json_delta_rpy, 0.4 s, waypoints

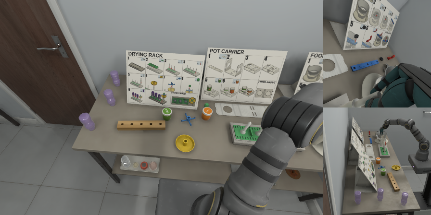R 447 -436 182, 1 0 -100, 38 -93 0, 2, tips 11 27 105, 13 48 106, 6 37 59. Base. Head 5 50. Camera 16 165 679, 64 6 -77, 9 -100 0

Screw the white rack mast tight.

{"arm": {"position": {"x": 0.0, "y": 0.2, "z": 0.3}, "grip": 0.08, "thumb": {"thumb_x": -5.6, "thumb_y": -1.5, "thumb_z": 0.0}, "index": {"index_x": 6.8, "index_y": 2.6, "index_z": -0.1}, "middle": {"middle_x": 0.0, "middle_y": -0.1, "middle_z": -0.7}}, "head": {"pan": 0.0, "tilt": 0.1}}
